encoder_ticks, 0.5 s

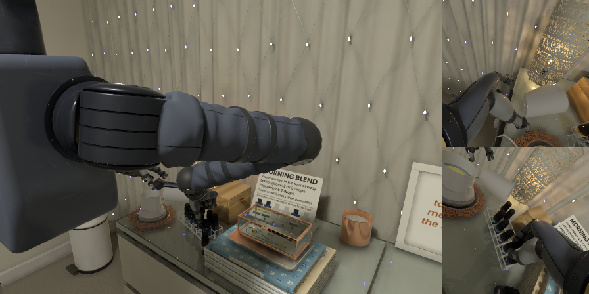R joints 79 25 -120 113 17 -61 94, 463 -21 70, 10 -1 -99, 91 41 9, 6, tips 16 33 124, 16 64 125, 6 45 63, -11 43 56, -22 41 51. L joints 74 65 -119 96 136 18 11, 565 288 86, 31 -68 -67, -91 -41 -1, 96, tips 15 13 123, 24 -106 124, 6 -106 125, -10 -40 66, -21 -39 62. Torso joints 754. Base. Camera -145 -527 545, 78 55 -28, 57 -82 -1
2945,2337,688,3336,2244,1351,3122,6,16,33,124,16,64,125,6,45,63,-11,43,56,-22,41,51,2889,2782,691,3142,3599,2254,2177,96,15,13,123,24,-106,124,6,-106,125,-10,-40,66,-21,-39,62,754,0,0,2048

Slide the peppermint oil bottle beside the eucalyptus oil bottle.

2968,2346,702,3364,2272,1337,3109,11,16,30,124,16,66,125,6,45,63,-11,43,55,-21,41,50,2847,2693,695,3091,3619,2305,2180,96,16,13,123,24,-106,124,6,-106,125,-10,-41,66,-21,-39,60,754,0,0,2048
